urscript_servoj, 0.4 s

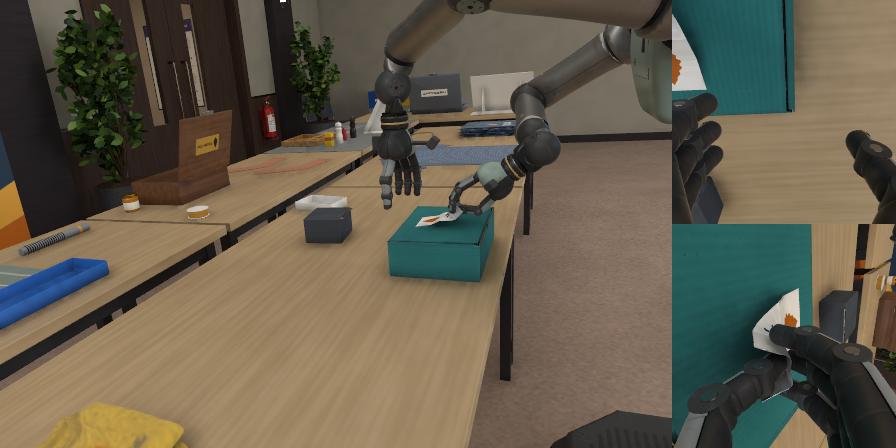R joints 59 27 -103 121 -10 -94 112, 498 -19 130, 81 -1 -58, 58 -1 81, 0, tips 0 -6 145, 23 -1 144, 0 7 147, -23 -2 144. L joints 106 17 -118 81 -69 18 56, 604 117 195, 1 0 -100, 12 99 1, 98, tips 0 59 145, 23 -58 147, 0 -57 147, -23 -57 147. Torso joints 775. Base. Camera 297 1179 480, 38 -88 -30, -92 -37 -9
servoj([1.0381, 0.4710, -1.7895, 2.1090, -0.1716, -1.6424, 1.9480]) # right
rq_move(255) # right
set_thumb([0.000, -0.006, 0.145]) # right
set_index([0.023, -0.001, 0.144]) # right
set_middle([0.000, 0.007, 0.147]) # right
set_ring([-0.023, -0.002, 0.144]) # right
servoj([1.8487, 0.2975, -2.0662, 1.4077, -1.2020, 0.3123, 0.9808]) # left
rq_move(57) # left
set_thumb([0.000, 0.059, 0.145]) # left
set_index([0.023, -0.058, 0.147]) # left
set_middle([0.000, -0.057, 0.147]) # left
set_ring([-0.023, -0.057, 0.147]) # left
set_torso([0.775])
set_base([0.000, 0.000, 0.0000])

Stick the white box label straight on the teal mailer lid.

servoj([1.0396, 0.4730, -1.7914, 2.1114, -0.1720, -1.6417, 1.9498]) # right
set_thumb([0.000, 0.000, 0.142]) # right
set_middle([0.000, -0.006, 0.141]) # right
servoj([1.8513, 0.2180, -2.1004, 1.3653, -1.1608, 0.3214, 0.7526]) # left
rq_move(56) # left
set_thumb([0.000, 0.058, 0.145]) # left
set_index([0.023, -0.057, 0.147]) # left
set_middle([0.000, -0.056, 0.147]) # left
set_base([0.000, 0.000, -0.0001])
